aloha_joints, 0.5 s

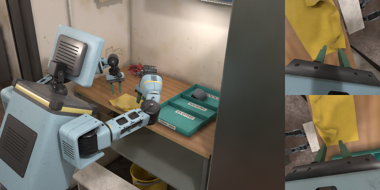R joints 120 15 -72 63 -87 94 -41, 627 -58 87, 0 29 -96, 100 -1 0, 40. L joints 121 23 -77 65 -87 99 -82, 624 148 69, -4 -14 -99, -82 58 -4, 37. Torso joints 366. Base. Camera -555 -1113 969, 66 58 -47, 66 -75 0
[2.118, 0.400, -1.352, 1.137, -1.516, 1.725, -1.432, 0.34, 2.092, 0.265, -1.251, 1.092, -1.519, 1.635, -0.724, 0.37, 0.366, 0.000, 0.000, 0.000]

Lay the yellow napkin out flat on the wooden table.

[2.124, 0.363, -1.396, 1.155, -1.576, 1.738, -1.744, 0.31, 2.092, 0.265, -1.251, 1.092, -1.519, 1.635, -0.725, 0.37, 0.366, 0.000, 0.000, 0.000]
